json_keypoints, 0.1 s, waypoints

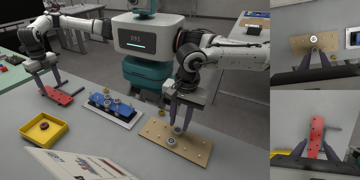R 445 -309 56, 0 0 -100, -100 2 0, 72. L 352 303 53, -1 0 -100, -1 -100 0, 36. Base. Camera 741 391 492, -66 -46 -60, -54 84 -5
{"right": {"points": [445.5, -308.0, 176.3, 491.3, -309.3, 56.3, 399.6, -307.8, 56.3]}, "left": {"points": [353.4, 303.1, 173.1, 351.6, 274.9, 53.2, 352.4, 330.9, 53.1]}, "base": [0.0, 0.0, 0.000]}

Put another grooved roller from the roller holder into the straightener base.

{"right": {"points": [445.6, -307.5, 177.1, 491.3, -308.9, 57.0, 399.6, -307.3, 57.1]}, "left": {"points": [352.9, 302.7, 173.6, 351.8, 274.8, 53.6, 352.4, 330.8, 53.6]}, "base": [-0.6, 0.1, 0.000]}
